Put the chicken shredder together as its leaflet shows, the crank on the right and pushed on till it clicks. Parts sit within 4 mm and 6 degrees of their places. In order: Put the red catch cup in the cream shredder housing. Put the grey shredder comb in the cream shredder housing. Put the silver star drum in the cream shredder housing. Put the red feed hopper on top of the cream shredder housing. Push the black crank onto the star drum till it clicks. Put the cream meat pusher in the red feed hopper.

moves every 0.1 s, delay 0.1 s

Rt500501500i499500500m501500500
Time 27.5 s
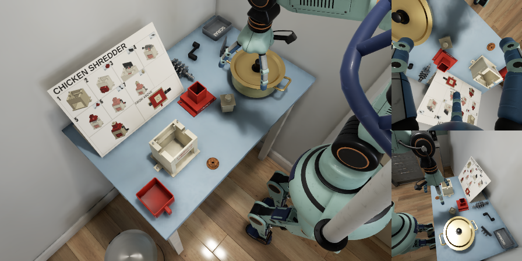C561 R541661394500600500441500419142t500418647i571541647m429541647e607579341

R498500498499503501500t500512500i490494500m510494500
R494500494499507501500
R487500489498513502500t500511499i491495499m509495499
R480500483496520504500t500507499i491495499m509495499
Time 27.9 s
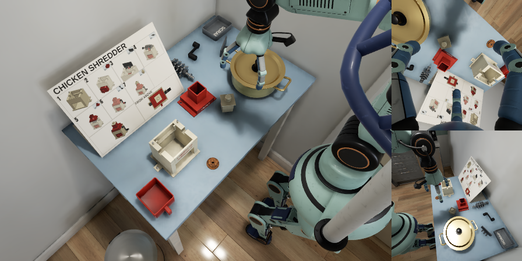C561 R539661392499600499435498424126t500429647i561535647m439535647e607579341

R476501478495524506500t500506500i490495500m510495500
R474501475495526507500t500505500i490494500m510494500
R474500475496527507500t500506500i489494500m511494500
R475499476496526507500t500507500i490494500m510494500
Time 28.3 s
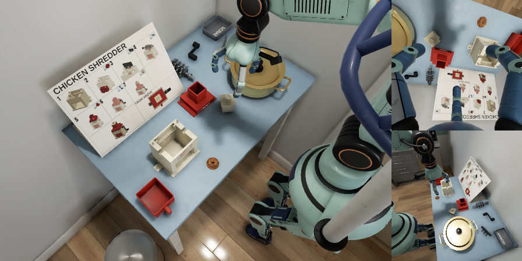C561 R528662382489599495412488453105t500437647i551529647m449529647e607579341

R480499480497521507500t500508500i490494500m510494500
R486499486498515505500t500508500i490494500m510494500
R492499492499508503500t500508500i490494500m510494500
Rt500509500i490494500m510494500
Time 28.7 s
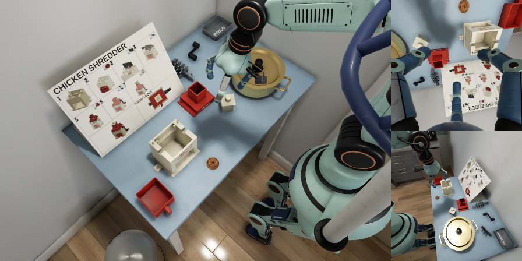C561 R520661375480598496404480480080t500446646i539523647m461523647e608579341

Rt500510500i490494500m510494500
Rt500512500i490494500m510494500
Rt500512500i489494500m511494500
Rt500512500i491495500m509495500
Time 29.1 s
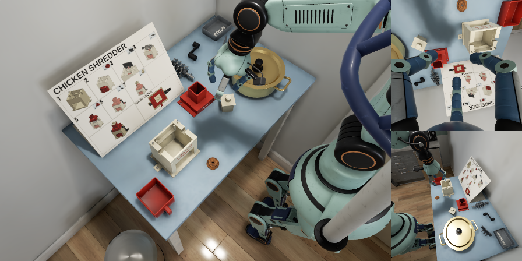C561 R519661374479598496404479481054t500459647i527516647m473516647e609579341

Rt500512500i495497500m505497500 B501499508
Rt500512500i497498500m503498500 B503498522
Rt500503499i495497498m505497498 B504496538
Rt500510496i485491493m515491493 B506495551
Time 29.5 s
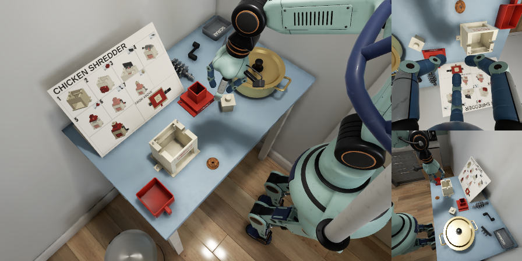C561 R518661372479598496405479478035t500472647i521512647m479512647e608579341

Rt500502499i497498499m503498499 B507494561
Rt500510497i491495496m509495496 B508493568
Rt500498503i508505504m492505504 B509493569
Rt500499502 B508494565
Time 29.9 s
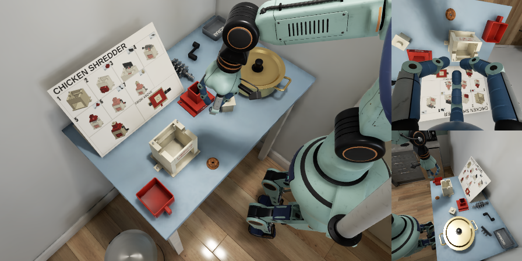C561 R512661358481598492411479459016t500480644i512507643m488507643e607579345

R499500500 B507494558
B505495546
B504497531
B502499515
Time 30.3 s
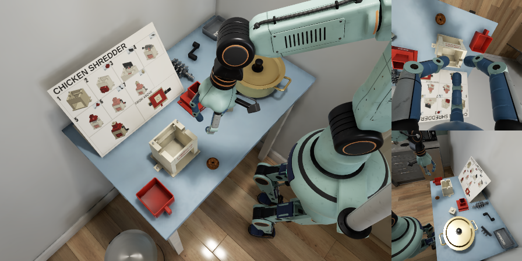C561 R509661346482598489419479445029t500477646i519511647m481511647e605579349

hold
hold
hold
hold
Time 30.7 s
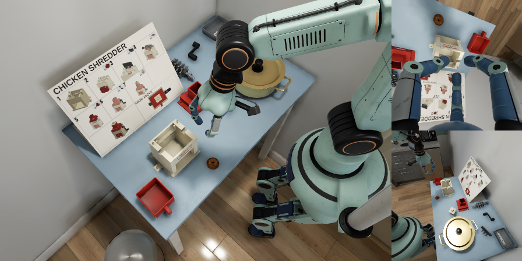C561 R509661344482598488420479444030t500477646i520511647m480511647e604579349

hold
hold
R497500493500503501500
R494500484499507502500
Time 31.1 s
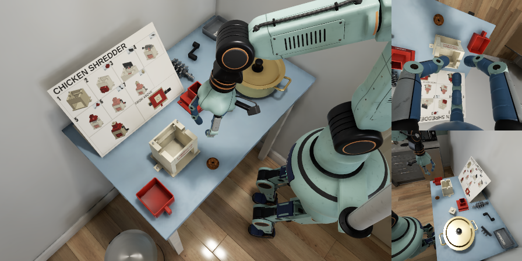C561 R509661344482598488419479445030t500477646i520511647m480511647e604579349

R488500472498513503500
R482500462497518504500
R480500456497520505500
R481501455498521506500
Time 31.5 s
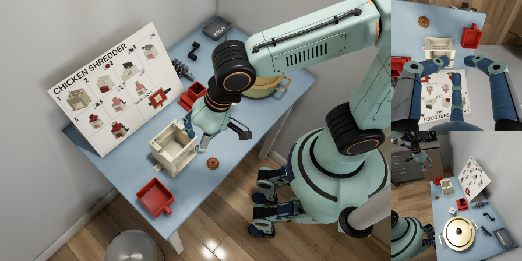C561 R503661331475596490411473464030t500477646i519511647m480511647e602579350

R482503457498521507500
R484509460498521507500
R486521467499521507500
R488533475500521507500
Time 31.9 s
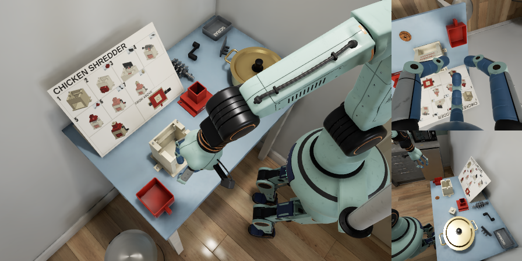C561 R495663314465594498407465490030t500477646i519511647m480511647e594580348

R492541482500521507500
R495546485500522507500
R496547486501522506500
R495549486501522506500
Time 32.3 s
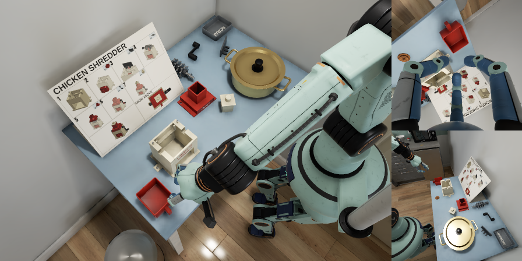C561 R491680306458590511412456520030t500477646i520511647m480511647e583583340

R494548486502522506500
R495547486503521506500
R495547487503520506500
R494545490502519506500
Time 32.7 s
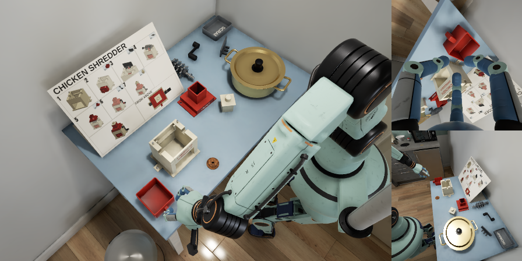C561 R488704299457585531430447547030t500477646i520511647m480511647e567592325

R493538496502514504500
R492529502501508502500
R492521505
R494513505
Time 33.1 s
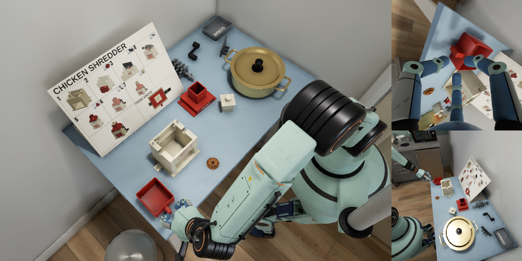C561 R485719298460582541442443558030t500477646i520511647m480511647e555604314

R497505503
R500501501
hold
hold
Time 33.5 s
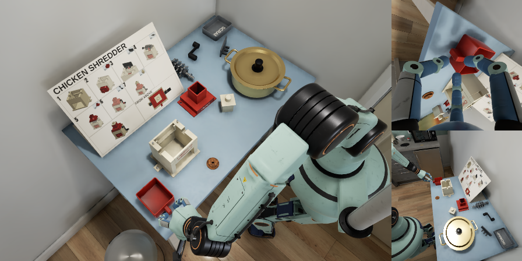C561 R484721299460582540442443558030t500477646i520511647m480511647e553606314

R499503501
R498506502
R496510503
R494512504
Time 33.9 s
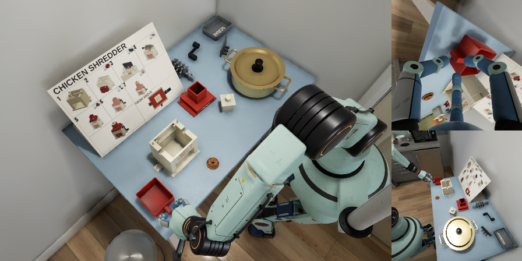C561 R484723300460582540442443558030t500477646i520511647m480511647e553607313

R494513505
R495512506
R496510506
R496508504
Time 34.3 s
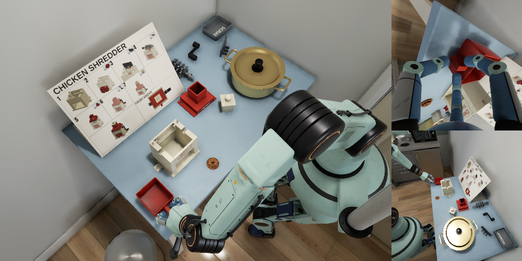C561 R481729302460582540442443558030t500477646i520511647m480511647e549610313

R497506503
hold
R500501501
Rt500505500i495497500m505497500
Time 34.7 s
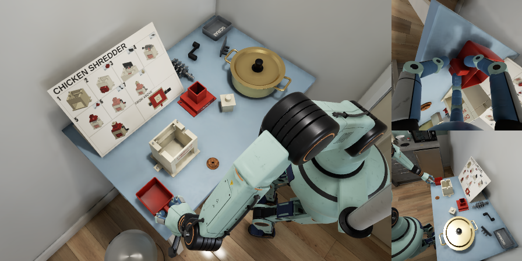C561 R480731303460582540442443558030t500477646i520511647m480511647e548612313

hold
Rt500505500
Rt500505500i495497500m505497500
Rt500505500i495497500m505497500
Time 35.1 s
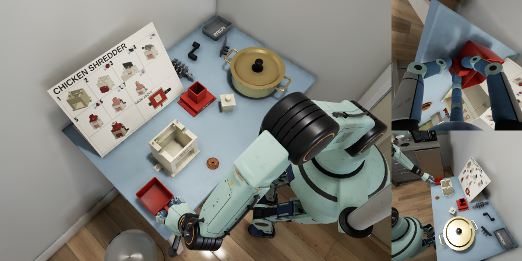C561 R480731304459582540442443558019t500482646i515509647m485509647e548612313

Rt500505500i495497500m505497500
Rt500503498i495497497m505497497
Rt500509495i486492491m513492491
Rt500514491i479488485m520488485
Rt500516491i478488485m522489485
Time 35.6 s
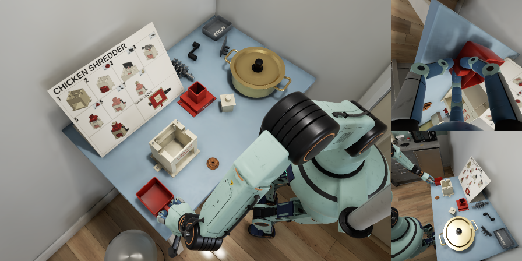C561 R480731304459582540442443558013t500485646i513507647m487507647e548612313

Rt500515492i479489486m521490486
Rt500514493m521490487
hold
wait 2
R500498500
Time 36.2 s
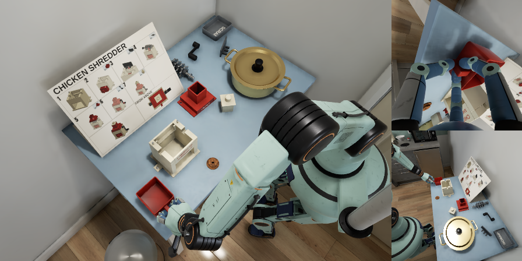C561 R480731304460582540442443558011t500487645i512506646m488506646e548612313

R500496500
R501491500
R501487500
R500484500
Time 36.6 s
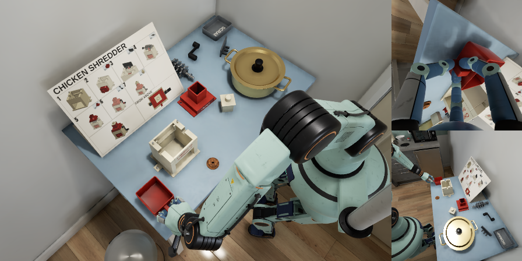C561 R480729304459582540442443558011t500487645i512506646m488506646e548611314

R499483499i478490486m521491487
R499485499
R500490500
R499495500
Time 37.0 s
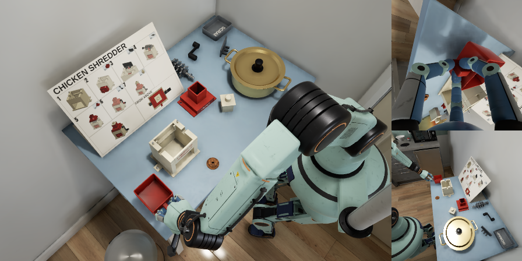C561 R480722303460582540442443558011t500487645i512506646m488506646e551607316

hold
R500500500
hold
R501499500
R502495499t500513493m522491486
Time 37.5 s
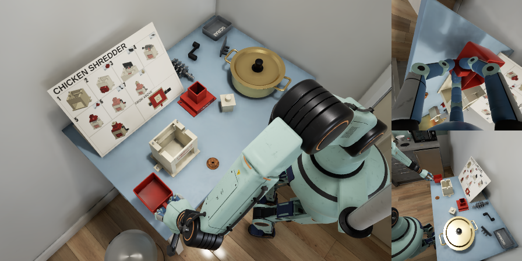C561 R480721303460582540442443558011t500487645i512507646m488506646e552606316

R506490497500501501500
R517487493500502501500
R529488489500502500500
R538493488500503499500
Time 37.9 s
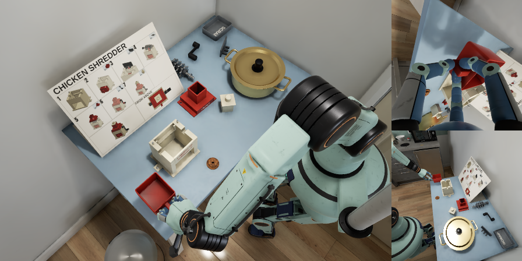C561 R483717302459582541443443559011t500487645i512507646m488506646e555604316

R541498491500503499500
R534499506500503500500i477491485m522492486
R524499522500503500500
R518501536500503499500
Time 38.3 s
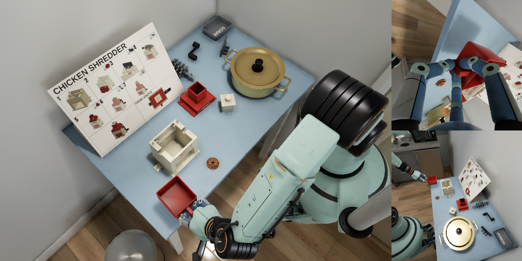C561 R500715299461582542445443561011t500487645i512507646m488506646e562598316

R516503543500503499500
R521503539500503500500
R525504530500503500500
R521509520
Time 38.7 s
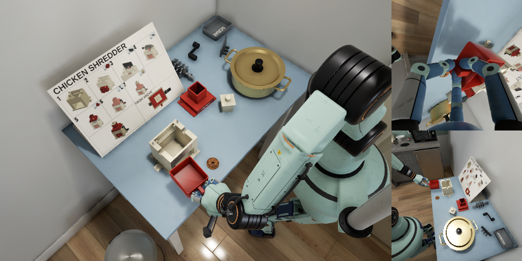C561 R507716314463583543447444563011t500488645i512507646m488507646e566593324

R512516511
R504521506
R499522502
R498517501500501500500t500511494i476491485m523492486
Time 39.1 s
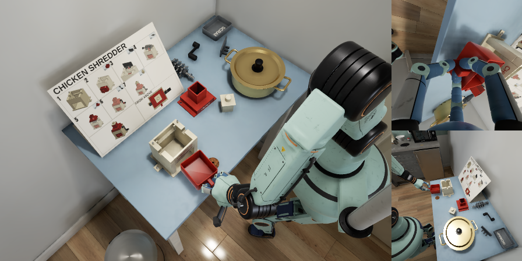C561 R514723322464583543448444564010t500488645i512507646m488507646e565594324

R498511501
hold
R500501500
hold
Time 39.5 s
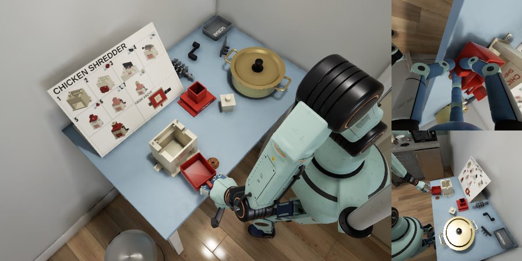C561 R513728323464583544449444565010t500488645i512507646m488507646e561597322

hold
R498500502501499500500
R496501504
R495501505501500499500
R494500505501500499500
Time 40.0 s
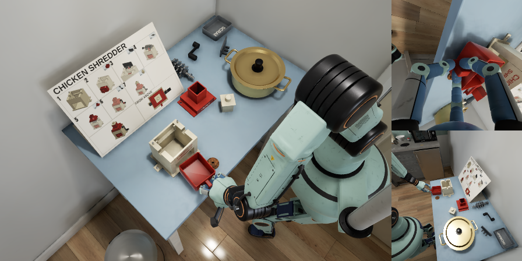C561 R513728323464582544448443564010t500488645i512507646m488507646e560598322

R494500505
R494501504
R495501502t500510495i476491484m524493485
R495501501500500501500
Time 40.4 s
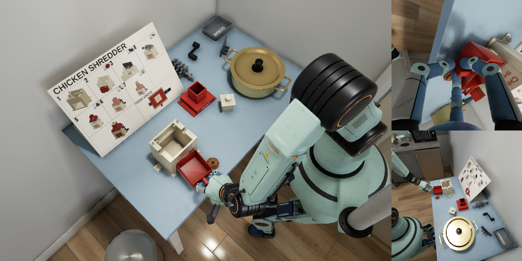C561 R510729326465582545448443564010t500488645i512507646m488507646e559598323

R495500503
R496500505m523493486
R497500507500498501500
R498499509500496501500
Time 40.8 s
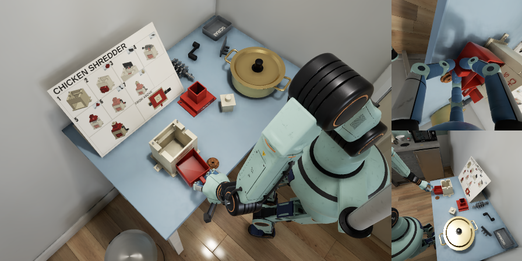C561 R508729327464582545448443564010t500488645i512507646m488507646e558599324

R498499510500494500500
R498500512500494500500
R497500513500494500500
R495500513500494500500
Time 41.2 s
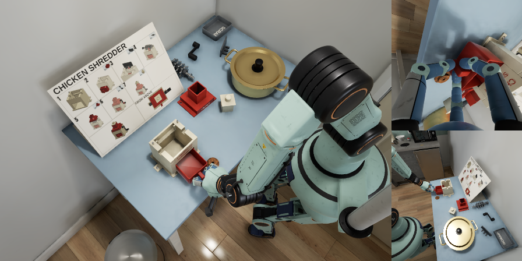C561 R507729331461582542444443560010t500488645i512507646m488507646e558597327

R491500514500496500500
R487500514500498500500
R485499514t500509496i476492485m524493486
R484499514
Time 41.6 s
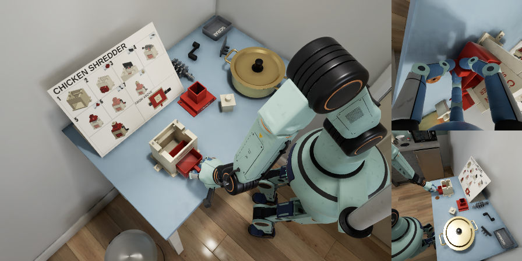C561 R504729337459582539440443557010t500488645i512507646m488507646e557597331

R484499515
R485499514
R490500510
R494500505
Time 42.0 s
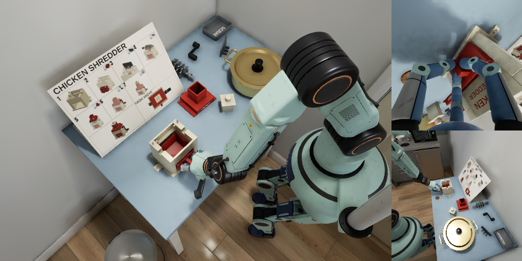C561 R496729344459582539440443556010t500488645i512507646m488507646e555598335

hold
Rt500508496i475492484m524494486
hold
R499500501
R500500500
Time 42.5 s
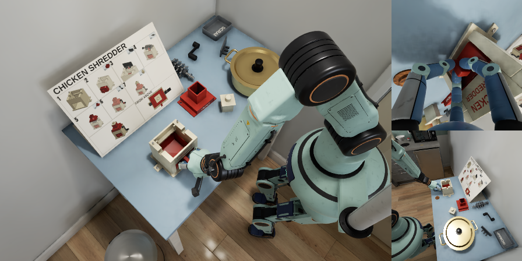C561 R495729345459582539440443556010t500488645i512507646m488507646e554598336

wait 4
R500500500
hold
hold
Rt500507497i477491485m523492486
Rt500503498i488497494m512497494
Rt500499500i500501500m500501500
Rt500498500i502501500m498501500
Rt500496500i503502500m497502500
Rt500493501i505503500m495504500
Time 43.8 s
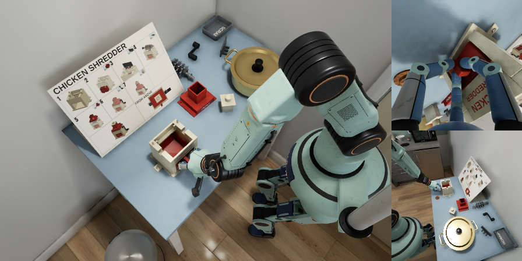C561 R495729345459582539440443556014t500486645i514508647m486507647e554598336

Rt500492501i505504500m494504500
Rt500495501i504502500m496503500
Rm498501500
R501499499
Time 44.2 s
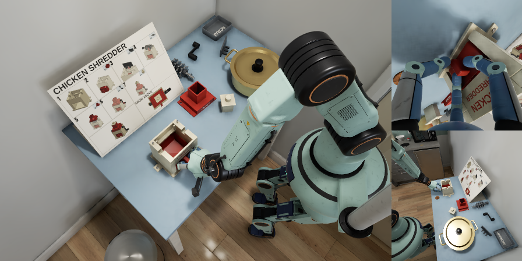C561 R495729345458582539440443556026t500479646i518510647m482511646e554598336

R502496498
R505490495
R509483493t500498500i501501500m499501500
R509475493
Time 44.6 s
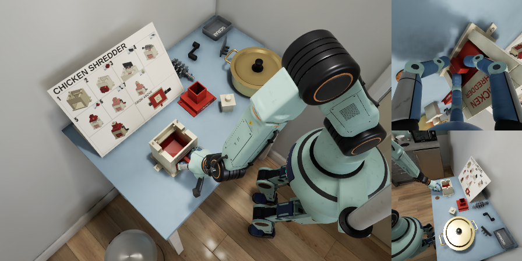C561 R496727344458582539440443556028t500478646i519511646m481511646e557597335

R507468495499499499500i501501500
R503461498498498497500m499500500
R499455501497497496500
R500457506497497496500
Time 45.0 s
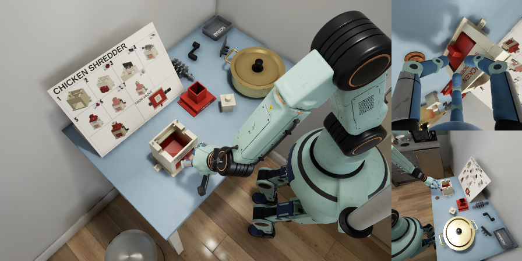C561 R499713341459583537438445556031t500476646i520512647m480512646e570589339

R503463513497497496500
R506475524497496496500
R508489537497496495500
R509498544497497495500
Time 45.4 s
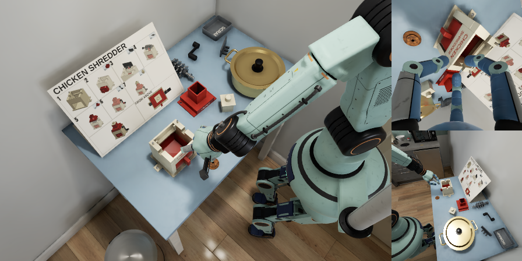C561 R501697347462587530432451555031t500476646i521512647m479512646e585582346

R510500548497497496500
R511500548498496496500
R511499548498496496500
R510499548498496496500
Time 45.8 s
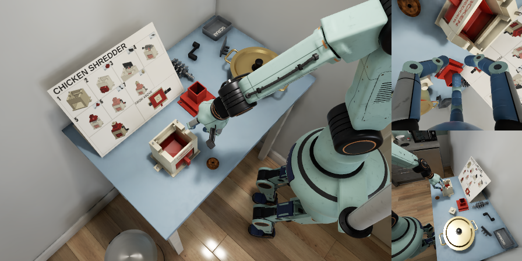C561 R505697365466591524427458554031t500476646i521512647m479512646e591581350

R509500549498496495500
R509499550498497495500
R509498550498497496500
R509498550499496496500
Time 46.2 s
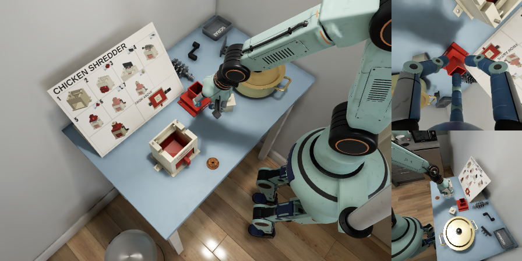C561 R510697389471594518421466551031t500476646i521512647m479512646e590581353

R508498551499496495500
R508499551498496495500
R511501550498496495500
R512502550499497495500
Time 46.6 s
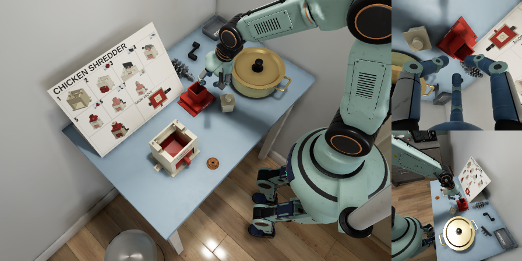C561 R514696411476596512416473548031t500476646i521512647m479512646e584584360

R510501549499497495500
R509501548499496495500
R509503548499496496500
R510507548499497496500
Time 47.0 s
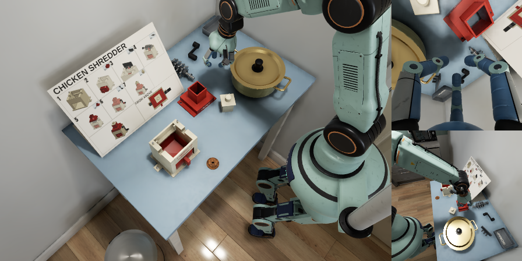C561 R519696433483598508412481543031t500476646i521512647m479512646e578588372

R510512549499497495500
R509515549499497495500
R509516549499497495500
R510515549499496495500
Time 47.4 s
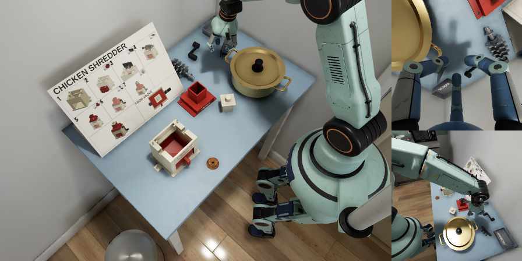C561 R524701454489599504409488539031t500476646i521512647m479512646e573597388

R511515548499496495500
R510516546499497496500
R509517543499497496500
R507518534499497497500
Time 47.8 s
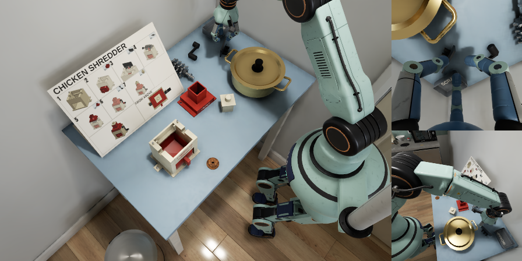C561 R529708475496600501406496534031t500476646i521512647m479512646e569611404

R504521522500499498500
R501519511
R499513503
R500507500
